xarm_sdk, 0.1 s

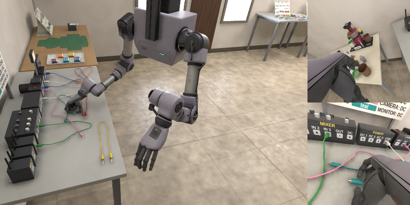R 374 -405 -1, 27 26 -93, 53 -84 -8, 13, tips 15 27 108, 23 66 110, 5 43 74, -11 40 66, -27 38 60. L 522 321 262, 0 0 -100, -100 0 0, 96, tips 15 12 123, 26 -106 124, 5 -106 125, -16 -106 122, -40 -102 103. Base. Camera 976 642 897, -68 -46 -57, -60 80 6
right.set_servo_cartesian([374.2, -404.6, -1.2, -175.3, -21.6, 30.6])
right.set_gripper_position(118)
right.move_thumb(15.1, 26.7, 108.2)
right.move_index(22.7, 66.5, 109.7)
right.move_middle(5.0, 43.4, 74.1)
right.move_ring(-11.3, 39.9, 65.7)
right.move_little(-27.1, 37.8, 59.6)
left.set_servo_cartesian([521.8, 321.5, 262.1, -180.0, 0.0, -90.0])
left.set_gripper_position(850)
left.move_thumb(15.1, 12.0, 123.1)
left.move_index(25.9, -105.5, 124.4)
left.move_middle(5.0, -106.3, 125.3)
left.move_ring(-16.1, -106.3, 121.7)
left.move_little(-39.7, -102.1, 103.1)
base.move(0.0, 0.0, 0.0)

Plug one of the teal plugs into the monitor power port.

right.set_servo_cartesian([375.2, -404.6, -2.9, -175.3, -21.5, 30.6])
right.set_gripper_position(115)
right.move_thumb(15.1, 26.5, 108.2)
right.move_index(22.4, 66.6, 109.6)
right.move_middle(5.0, 43.6, 74.0)
right.move_ring(-11.5, 40.2, 65.6)
right.move_little(-27.3, 37.7, 59.1)
left.set_servo_cartesian([521.7, 321.5, 262.1, -180.0, 0.0, -90.0])
left.move_thumb(15.0, 12.0, 123.1)
left.move_index(25.9, -105.4, 124.4)
left.move_middle(5.0, -106.2, 125.3)
left.move_little(-39.7, -102.0, 103.2)
base.move(0.2, -0.2, 0.0)
